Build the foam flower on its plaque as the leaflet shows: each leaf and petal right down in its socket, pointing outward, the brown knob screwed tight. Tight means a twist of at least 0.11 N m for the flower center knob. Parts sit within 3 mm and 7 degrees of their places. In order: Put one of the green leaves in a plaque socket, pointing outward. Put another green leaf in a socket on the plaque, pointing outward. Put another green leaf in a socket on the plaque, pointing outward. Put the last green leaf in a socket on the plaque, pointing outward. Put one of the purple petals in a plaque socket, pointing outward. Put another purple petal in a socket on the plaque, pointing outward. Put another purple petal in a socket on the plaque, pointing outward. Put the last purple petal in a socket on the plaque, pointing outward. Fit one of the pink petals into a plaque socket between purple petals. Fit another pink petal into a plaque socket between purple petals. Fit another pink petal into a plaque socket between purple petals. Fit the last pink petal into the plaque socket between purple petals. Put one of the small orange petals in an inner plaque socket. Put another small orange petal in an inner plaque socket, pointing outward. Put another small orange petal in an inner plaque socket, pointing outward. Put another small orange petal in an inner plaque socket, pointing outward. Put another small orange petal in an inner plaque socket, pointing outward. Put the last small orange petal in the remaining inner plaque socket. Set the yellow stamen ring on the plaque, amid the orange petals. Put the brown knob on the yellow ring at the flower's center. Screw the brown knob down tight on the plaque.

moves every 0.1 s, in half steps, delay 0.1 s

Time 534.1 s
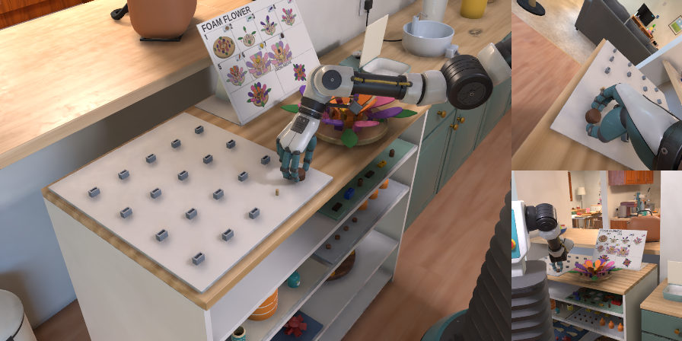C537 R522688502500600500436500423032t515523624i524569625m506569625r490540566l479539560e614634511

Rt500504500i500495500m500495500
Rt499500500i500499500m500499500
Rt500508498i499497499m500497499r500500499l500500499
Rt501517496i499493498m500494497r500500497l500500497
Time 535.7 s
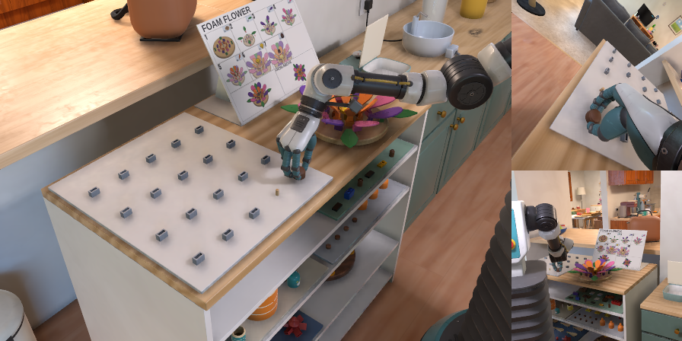C537 R522687502500600500436500423024t515526624i524564625m506565625r490541558l479541552e614634511

R500476498
R502474500r500501499
R502474500
hold
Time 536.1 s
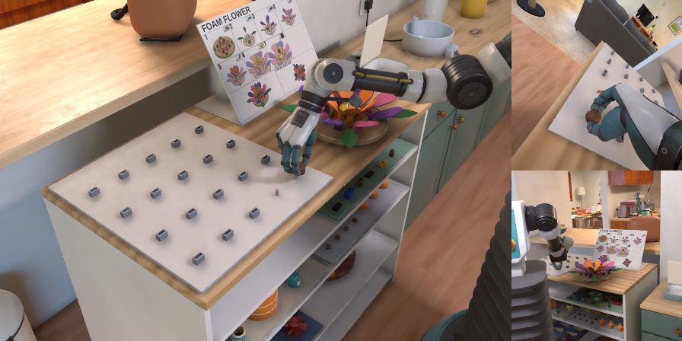C537 R522683502500600500436500423024t515526624i523564625m506565625r490542557l478541551e614634511

R504490498
R502494498
R502496498
hold
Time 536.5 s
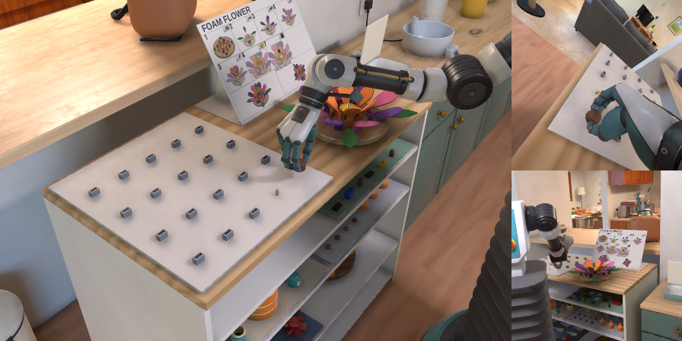C537 R522681502500600500436500423024t515526624i523564625m506565625r490542556l478541551e614635511

R504486500
R505466506498498500500
R512448521496496498500
R523440540494492496500
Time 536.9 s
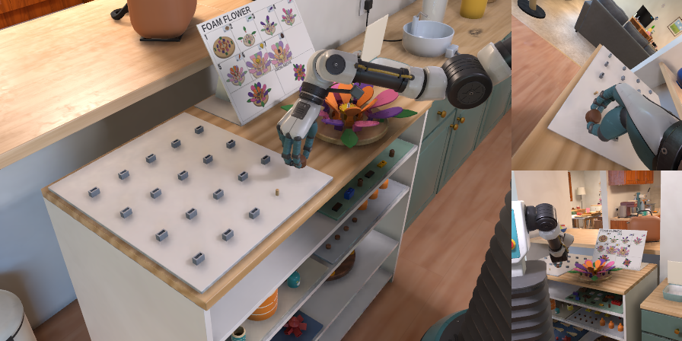C537 R522678503500600499437499422024t515526624i523564625m506565625r490542556l478541551e614635512

R533440557494486496500t501516496i499492498r500501499
R542442570494482496500t501519495i499491497m500491497
R550444578494480498500t502521494i499490497m500490496
R553446583494478500500i498489497m500489496
